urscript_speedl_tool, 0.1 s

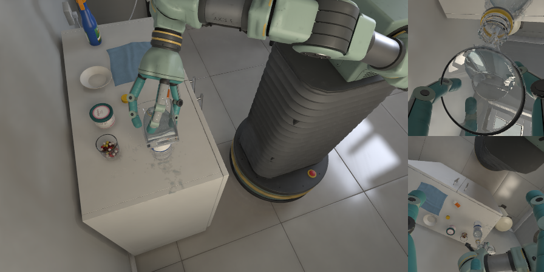R 141 173 649, 0 100 0, 33 0 -94, 142, tips 0 -82 147, 71 41 147, -71 41 147. L -79 453 303, -16 70 -70, 65 61 46, 62, tips 0 60 151, 19 -22 149, -19 -21 149. Camera 1508, 5 86 52, 100 -6 0

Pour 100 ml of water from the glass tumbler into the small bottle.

speedl(in_tool([0.000, 0.000, 0.000, 0.00, 0.00, 0.00]), a=5) # right
rq_move(0) # right
set_thumb([0.000, 0.000, 0.000]) # right
set_index([0.000, 0.000, 0.000]) # right
set_middle([0.000, 0.000, 0.000]) # right
speedl(in_tool([-0.004, 0.003, -0.004, 0.03, -0.04, 0.01]), a=5) # left
rq_move(169) # left
set_thumb([0.000, 0.000, 0.000]) # left
set_index([0.000, 0.000, 0.000]) # left
set_middle([0.000, 0.000, 0.000]) # left
